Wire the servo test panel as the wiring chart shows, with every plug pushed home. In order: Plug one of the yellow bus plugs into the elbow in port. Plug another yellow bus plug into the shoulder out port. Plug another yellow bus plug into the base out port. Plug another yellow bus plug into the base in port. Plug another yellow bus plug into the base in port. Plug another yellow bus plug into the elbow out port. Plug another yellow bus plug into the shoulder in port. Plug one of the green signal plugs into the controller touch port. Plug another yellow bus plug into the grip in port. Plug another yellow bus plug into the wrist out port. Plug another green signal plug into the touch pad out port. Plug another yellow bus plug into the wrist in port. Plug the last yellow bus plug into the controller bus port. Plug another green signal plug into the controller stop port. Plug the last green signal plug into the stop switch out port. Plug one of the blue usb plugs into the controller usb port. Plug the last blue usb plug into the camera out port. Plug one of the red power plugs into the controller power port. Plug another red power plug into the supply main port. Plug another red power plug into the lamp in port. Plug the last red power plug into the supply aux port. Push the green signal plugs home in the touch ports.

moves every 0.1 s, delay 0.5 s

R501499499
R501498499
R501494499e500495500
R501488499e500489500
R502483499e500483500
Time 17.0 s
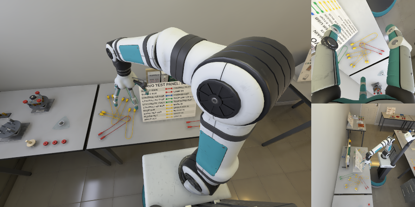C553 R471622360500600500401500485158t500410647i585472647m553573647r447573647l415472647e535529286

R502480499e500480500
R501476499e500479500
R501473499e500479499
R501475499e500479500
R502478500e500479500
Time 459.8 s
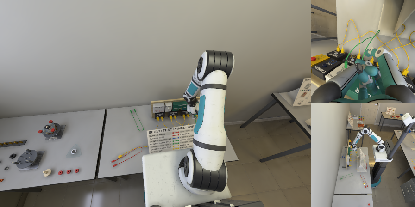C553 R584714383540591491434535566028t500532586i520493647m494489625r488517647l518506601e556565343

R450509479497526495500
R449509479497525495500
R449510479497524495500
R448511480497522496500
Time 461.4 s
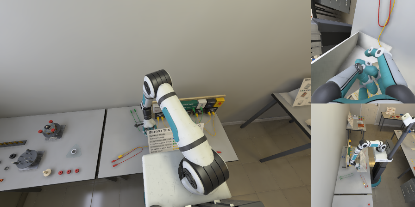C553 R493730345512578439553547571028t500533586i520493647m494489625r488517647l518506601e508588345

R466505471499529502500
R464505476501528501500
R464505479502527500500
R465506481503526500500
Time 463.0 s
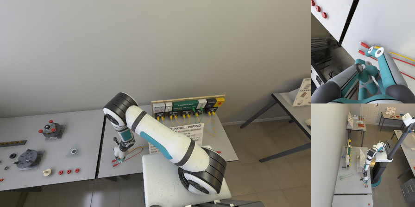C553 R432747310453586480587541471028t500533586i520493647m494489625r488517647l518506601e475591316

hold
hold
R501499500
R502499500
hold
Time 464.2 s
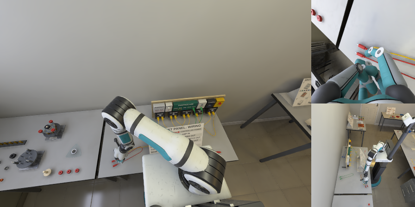C553 R432750310453587483586540468028t500533586i520493647m494489625r488517647l518506601e473594314

R501507500
hold
hold
hold
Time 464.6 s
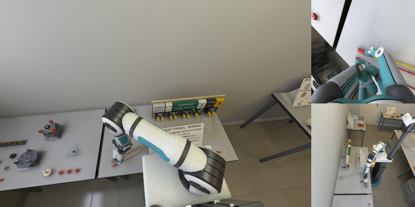C553 R427758309454587481587540472028t500532585i520493647m494489625r488517647l518506601e471603313

hold
R501499498
R501499498500501501500
hold
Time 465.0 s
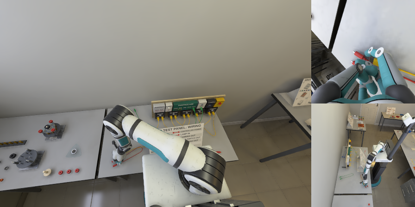C553 R426762309454587481587540473028t500533586i519494647m494489625r488517647l518506601e470607313

hold
hold
hold
hold
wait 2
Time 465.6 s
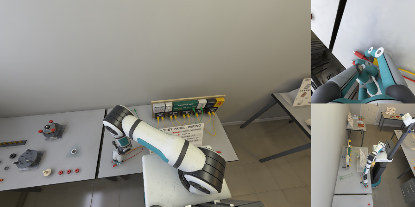C553 R426762309453586481587541472028t500533585i519493647m494489625r488517646l518506601e470607313

Ri492503500r505493500
hold
Ri492503500
hold
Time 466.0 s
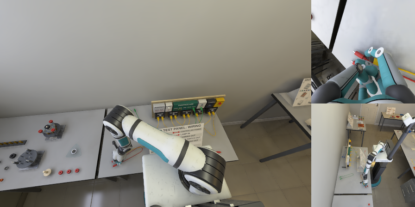C553 R426762309453586481587541472028t500533586i519494647m494489625r488517646l518506601e470607313

Ri499500500
hold
hold
hold
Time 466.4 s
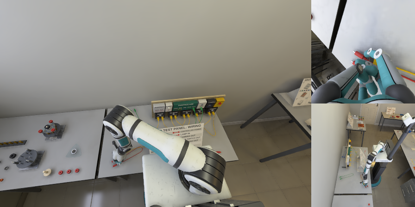C553 R426762309453586481587541472025t500532585i515495647m494489625r490513647l518506601e470607313

hold
hold
hold
R500500499
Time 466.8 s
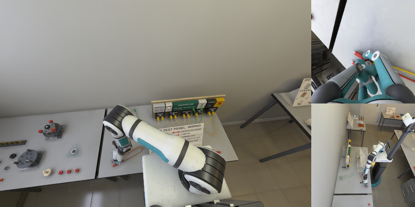C553 R426762309453586481587541472023t500533586i511496647m494489625r493510646l518506601e470607313

R500500499501499500500
hold
hold
hold
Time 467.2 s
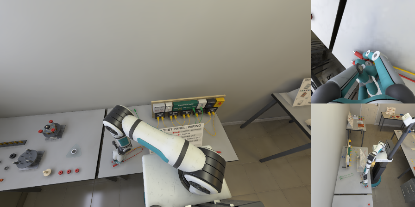C553 R426762309453586481587541472022t500532585i512496647m494489625r493510646l518506601e470607313

hold
hold
Ri483506489r511485488
hold
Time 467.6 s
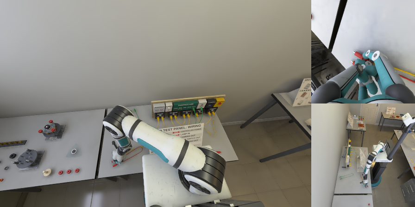C553 R426762309454587481587541473022t500533586i511496647m494489625r493510646l518506601e470607313

Ri484506488r511486487
Ri482508485r513486485
Ri483510485r514487485
hold
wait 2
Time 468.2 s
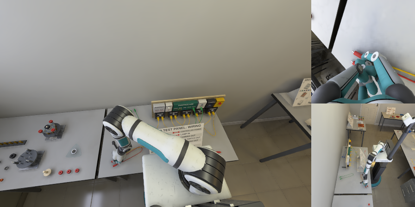C553 R426762309454587481587541473018t500532585i505497644m494489625r495504643l518506601e470607313

hold
R501493499
R502486498499500500500
R502479498499501500500
R502474501
R500471510500504500500
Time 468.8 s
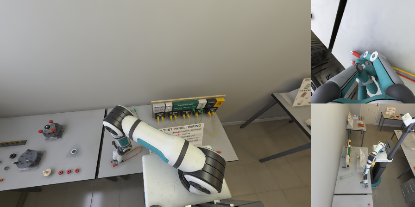C553 R426762309454587481587541473019t500533586i505495643m494489625r494503643l518506601e470607313

R498472520500508500500
R497481527500510500500
R495491531500511500500
R494499534500513500500
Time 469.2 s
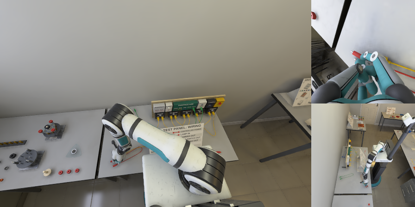C553 R426757309454587481587540472019t500533585i505495643m494489625r494503643l518506601e471602313

R493503535500514500500
R493505533500513500500
R494508530500510500500
R495517525501508500500
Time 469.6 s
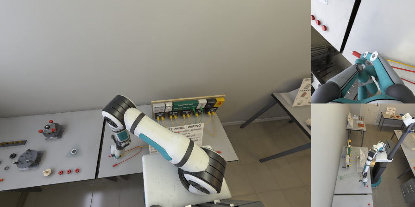C553 R425747317452587486584541463019t500533586i505495643m494489625r494503643l518506601e474593315

R497526519501506500500
R498526511500504500500
R500521504
R501513500
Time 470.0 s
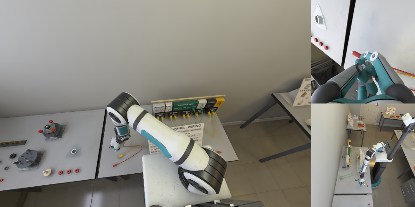C553 R422748332450587495575540447019t500532585i505495643m494490625r494503643l518506601e476595320

R501508499
R501503499
hold
hold
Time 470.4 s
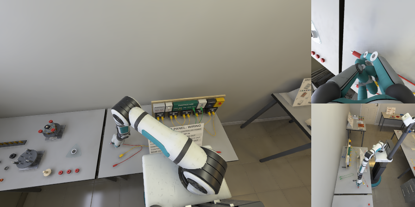C553 R420758341450587499570540441019t500533586i505495643m494489625r494503643l518506601e477606323

hold
hold
Ri510497501r494508501
hold
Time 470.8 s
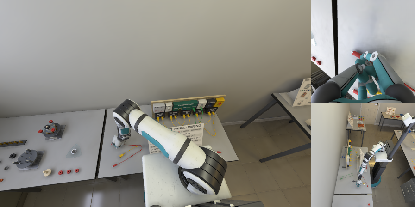C553 R420763341450587499570540440019t500532585i505495643m494490625r494503643l518506601e476611323

Ri510497501r494508501
Ri511497502r494510502
Ri508499502r497508502
Ri505500503r499505503
Ri502501502
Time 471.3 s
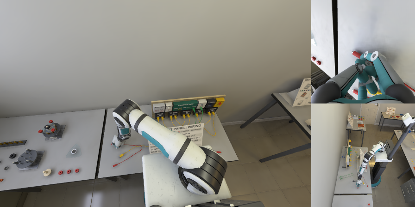C553 R420762341450587500570540440020t500533586i506495642m494489625r493505642l518506601e476611323

Rr501500501
Ri500502501r502500501
Ri500503501
Ri500504501
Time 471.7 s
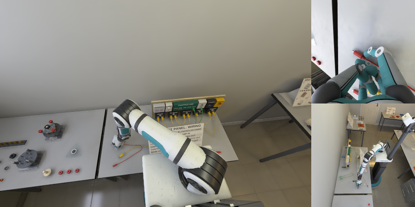C553 R420762341450587500570540440028t500532585i518492645m494490625r487516644l518506601e476611323

Ri501504501
R501498499i502504501
R502490499i504503500
R504479497500499500500i504500500
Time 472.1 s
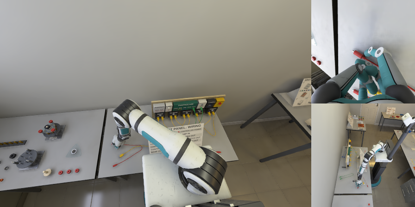C553 R419762341450587500570540440028t500533586i519493646m494489625r488516646l518506601e476611323

R513469492500494500500i501497499
R518472489500491500500i499497500r499500500
R512485493
hold
hold
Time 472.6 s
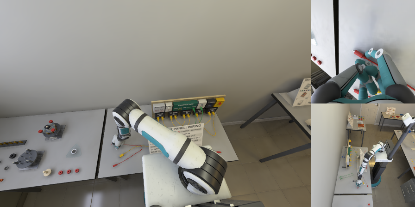C553 R420761341450587500570540440027t500532585i520497647m494490625r489517647l518506601e477609323

R508496495500495500500
R517493490500489501500
R527489485500483502500
R534488479499479502500
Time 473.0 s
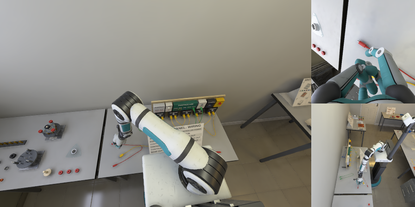C553 R424751338450587496574540446028t500533586i520494647m494489625r488517647l518506601e478598324

R536490476499478501500
R533496476498479501500
R521505482499482501500
R508512489500486501500
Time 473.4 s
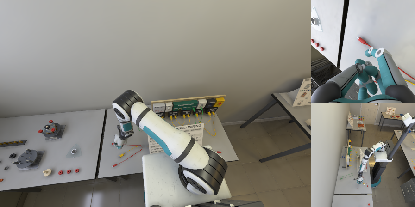C553 R428750336451587492578540453028t500532585i520494647m494489625r488517647l518506601e480597325

R501510495500492501500
hold
hold
R502499499
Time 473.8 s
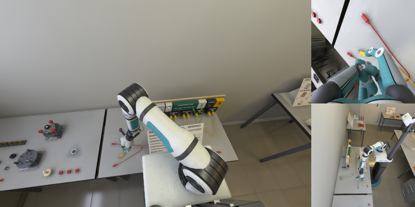C553 R442746327454585476588542479028t500533585i520494647m494489625r488517647l518506601e485592329

hold
hold
hold
R495505495501499500500
